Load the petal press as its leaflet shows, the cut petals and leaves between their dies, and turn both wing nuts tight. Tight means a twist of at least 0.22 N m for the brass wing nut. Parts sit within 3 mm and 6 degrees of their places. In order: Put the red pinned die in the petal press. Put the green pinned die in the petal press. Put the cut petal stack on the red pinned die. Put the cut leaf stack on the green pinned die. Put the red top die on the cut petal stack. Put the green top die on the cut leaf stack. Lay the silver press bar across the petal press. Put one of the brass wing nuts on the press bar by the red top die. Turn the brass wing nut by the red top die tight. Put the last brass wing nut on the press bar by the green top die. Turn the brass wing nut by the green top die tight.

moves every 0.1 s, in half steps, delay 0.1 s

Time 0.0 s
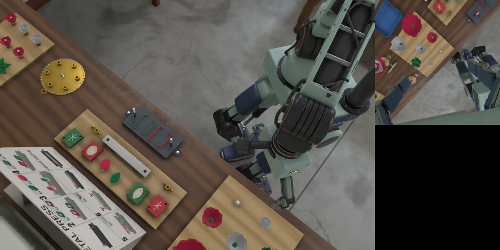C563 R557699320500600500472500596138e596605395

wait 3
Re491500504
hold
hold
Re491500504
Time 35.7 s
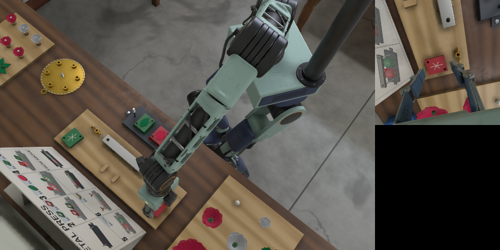C563 R497773321500600501563500578069e543643365

R491530502
R494534501
R498524500
R500512498498502500500
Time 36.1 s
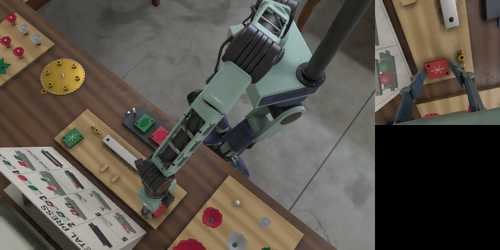C563 R496778322500600501563499578069e541646364

R500504498
R500500500500500500500
R500500500500500500480
R500500500500500500500
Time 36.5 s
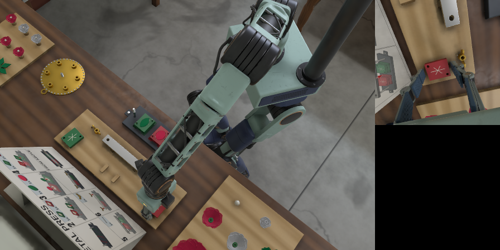C563 R496779321500600500564500577069e541647364

hold
hold
hold
hold
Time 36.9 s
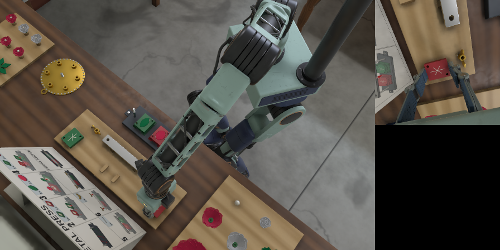C563 R496779321500600500564500577055e541647364

R500496500
R500478500
R499454504
R502434519
R503426538
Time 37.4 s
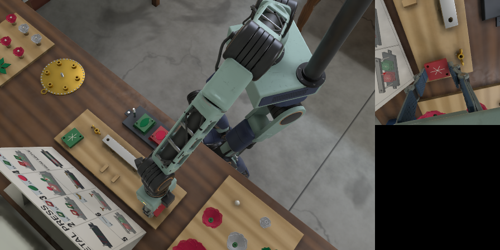C563 R496774322500600500564500577055e542644365

R501440564
R500462588
R501482601
R502494603
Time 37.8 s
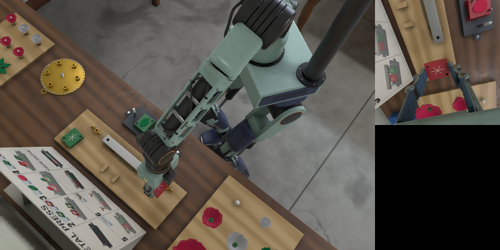C563 R496761335500600499564501577055e545630376

R501500607
R499500607
R499500607
R500504603
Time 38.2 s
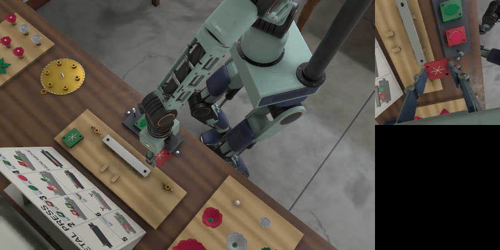C563 R496761358500600499564500577055e543622387

R500518588
R500532570
R499540541
R498538518
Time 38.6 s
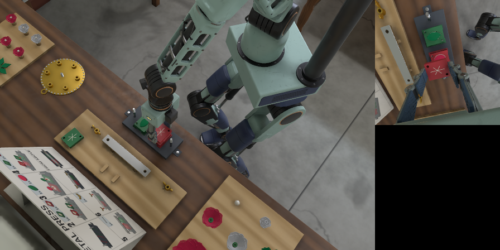C563 R496764378500600500564500577055e539619395

R497522503
hold
hold
hold
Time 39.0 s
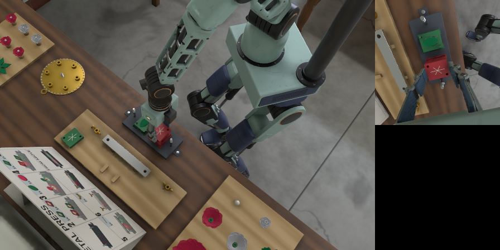C563 R496769380500600500564500577055e535622394

hold
R502502500
R502506499500498500500
R500508498
R499508498
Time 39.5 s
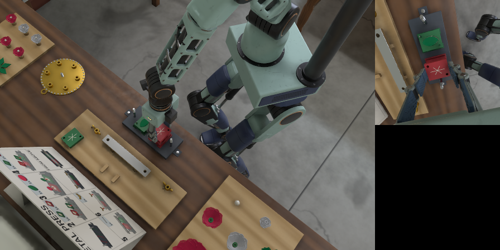C563 R496770380500600500563500578055e534622394

R500508500
R500510502
R500512500
R500512498
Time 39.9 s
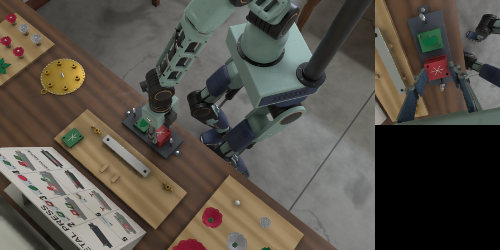C563 R496772380500600500563500578055e533623393

R502510500
R502508500
R500506500
hold
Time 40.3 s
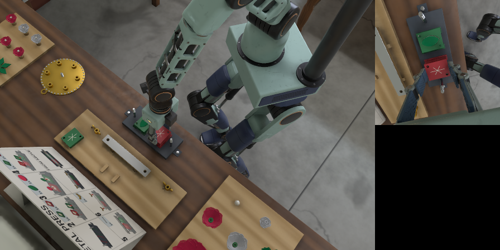C563 R496774380500600500563500578055e532625392

R500500500
hold
hold
hold
hold
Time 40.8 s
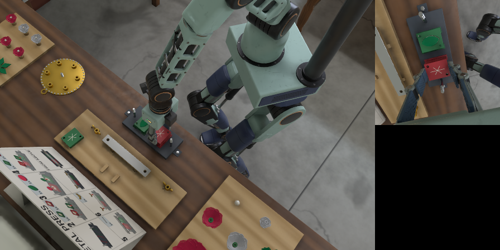C563 R496774380500600500563500578055e532625392

hold
R500502500500500500515
R502502500500500500509
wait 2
R498498500500500500505
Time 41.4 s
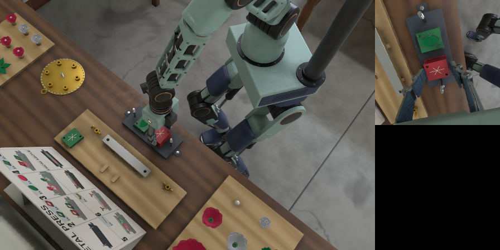C563 R496774380500600500563500578064e532625392

R500482500
R498462500
R476452498500502500500
R446452495
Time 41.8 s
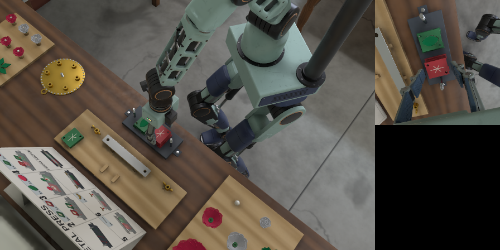C563 R496770380500600500563500578069e534622394

R421466494500502500500
R407484492500504500500
R401494493
R403496493500504500500
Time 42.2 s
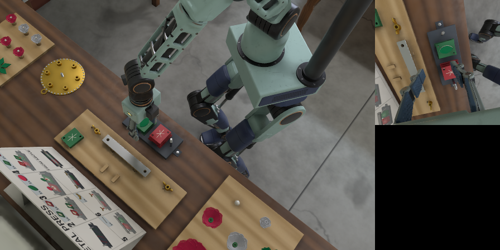C563 R480762378500600500565500576069e532623395

R400498495
R399502494500502502500
R399502493500504502500
R399502491
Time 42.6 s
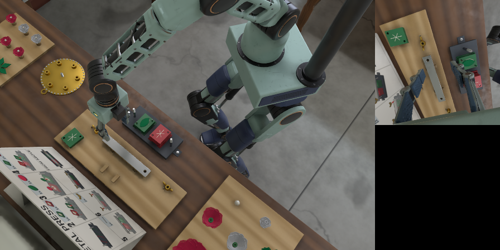C563 R458762377501600500566499575069e520632393

R401506491500504502500
R403510493
R413520496500502502500
R424532499500502502500
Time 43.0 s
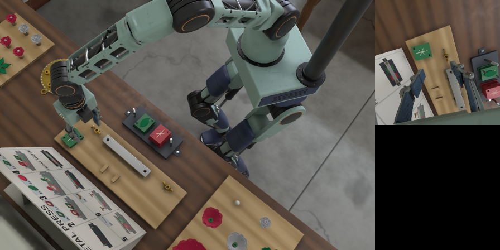C563 R436763375501600501568499573069e508646392

R451542499
R475544500498502501500
R492530500
hold
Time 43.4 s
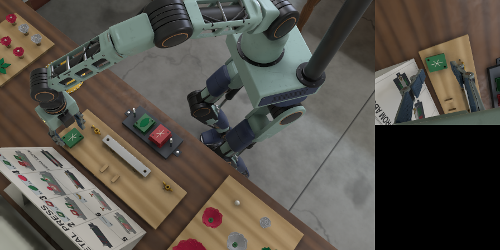C563 R425771375501600501569499572069e499660393

hold
hold
R497514503
R494528507
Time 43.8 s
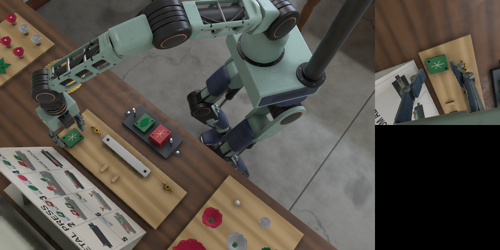C563 R425773375501600500570499572069e499660393

R496534507
R497526503
R498514501
hold
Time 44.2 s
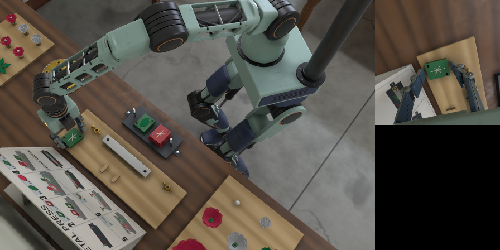C563 R424779376501600500570499572069e497664393

R500500500
R500500500500500502480
hold
hold
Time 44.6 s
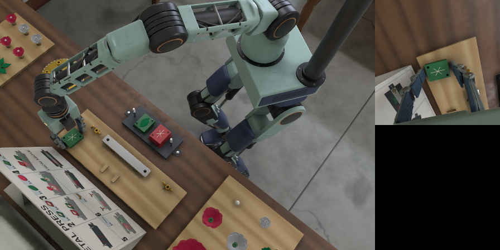C563 R424780377500600500570500572067e497664393

hold
hold
hold
R502496500
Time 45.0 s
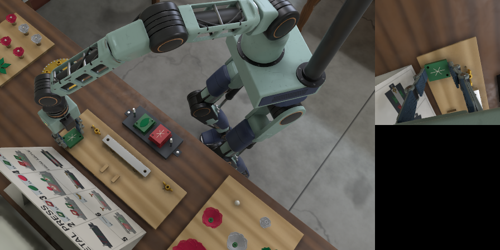C563 R424779377500600500570500572055e497664393

R502476500
R504452501
R518430504500498498500
R537424507
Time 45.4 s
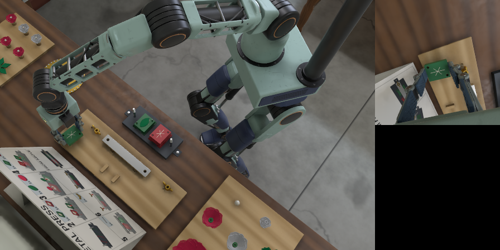C563 R425772377500600500569500572055e499660393

R569444514502498500500
R593468522502496500500
R603486526500496498500
R605496527501496496500
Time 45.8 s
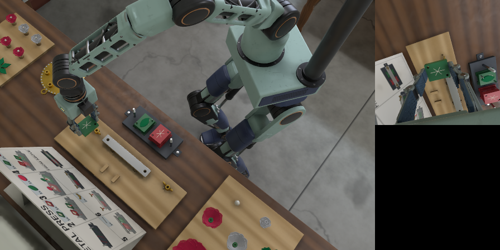C563 R441762381499600500568501574055e510642394

R605502525
R604502522500496498500
R605502525
R603506526500496498500
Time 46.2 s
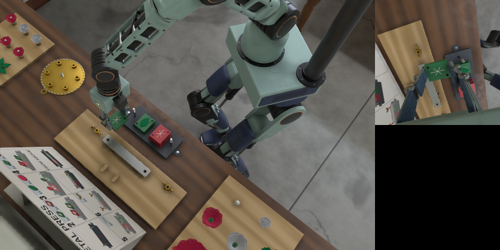C563 R464762386499600500566501576055e521629398

R589518523
R572530519
R540536512500498498500
R517534506
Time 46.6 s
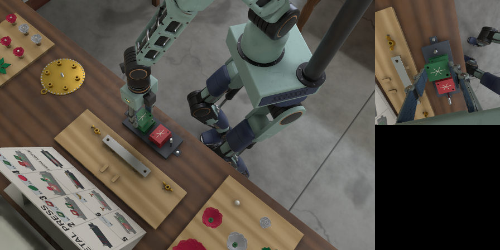C563 R482767391500600500564500577055e528622400

R505522503
hold
R500500500
hold
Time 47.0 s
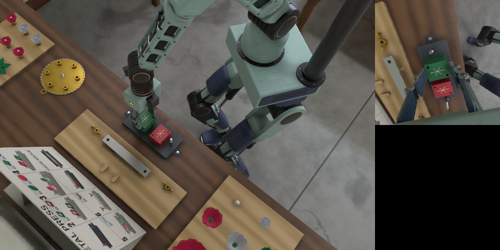C563 R483770391500600500564500577055e526624400

hold
R496500501
R494502501
R494508499
R498510500
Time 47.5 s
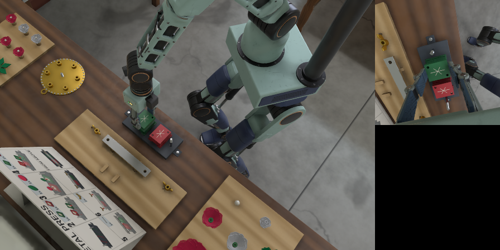C563 R482771391500600500564500577055e525625400

R498510500
R498510500
R498510500
R498510500
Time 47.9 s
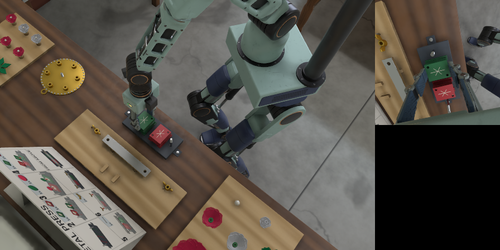C563 R482773391500600500564500577055e523626399

R498508500
R500508500
hold
R500500500
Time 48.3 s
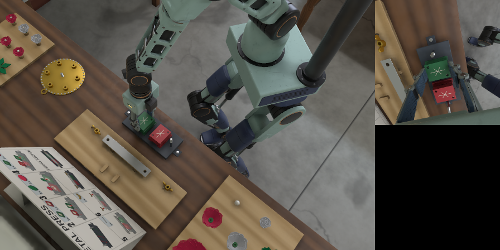C563 R481774391500600500564500577055e522627399

hold
hold
hold
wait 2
R499502498500500500514
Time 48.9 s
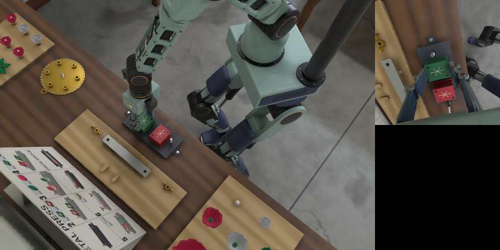C563 R481774391500600500564500577055e522627399

R499502498500500500509
hold
hold
R500488500
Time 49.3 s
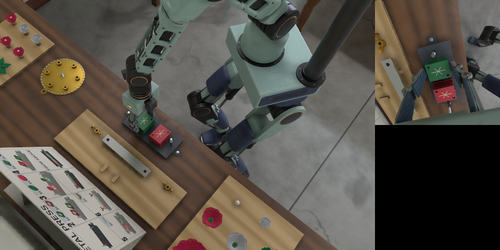C563 R481774391500600500564500577064e522627399

R500466500
R495450485
R484444453
R473456424502500500477
